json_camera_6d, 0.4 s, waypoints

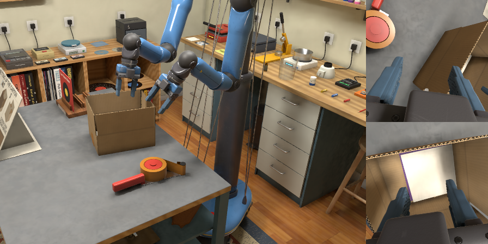R -252 -125 1629, -17 95 27, -90 -3 -44, 56. L -112 -70 1508, -59 76 28, -66 -65 37, 70. Base. Camera 931, 3 -88 -48
{"right": {"position": [-0.252, -0.125, 1.629], "rotation": [0.404, 0.318, -0.858, -0.899, -0.032, -0.436], "gripper": 0.056}, "left": {"position": [-0.112, -0.070, 1.508], "rotation": [-0.462, -0.027, -0.886, -0.663, -0.653, 0.365], "gripper": 0.070}, "base": [0.000, 0.000, 0.000]}

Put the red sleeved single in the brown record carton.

{"right": {"position": [-0.306, -0.151, 1.672], "rotation": [0.022, 0.293, -0.956, -0.963, -0.251, -0.100], "gripper": 0.042}, "left": {"position": [-0.112, -0.070, 1.508], "rotation": [-0.462, -0.027, -0.886, -0.663, -0.653, 0.366], "gripper": 0.070}, "base": [0.000, 0.000, 0.000]}
